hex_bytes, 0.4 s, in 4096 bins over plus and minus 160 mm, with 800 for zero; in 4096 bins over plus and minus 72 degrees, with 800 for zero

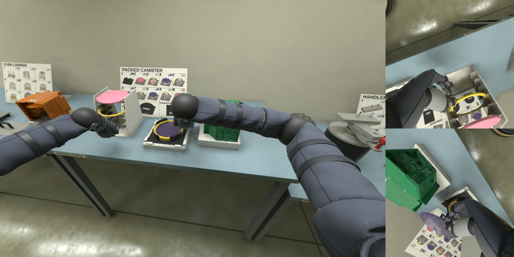R -19 316 526, -6 9 99, 0 100 -9, 0, tips 15 42 124, 23 53 125, 7 52 125, -10 42 56, -22 42 51. L -385 393 553, -20 14 97, -3 -99 14, 12, tips 15 -33 125, 24 -60 125, 6 -60 126, -10 -40 66, -21 -39 59. Base. Head -17 38. Camera 529, 0 62 79, 100 0 0

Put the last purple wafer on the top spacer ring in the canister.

46AAB189A7B88DF812FFB800800800800800800800800800800800800800800800800800800800800800E14800800800800800800800800800800800800800800800800800800800800
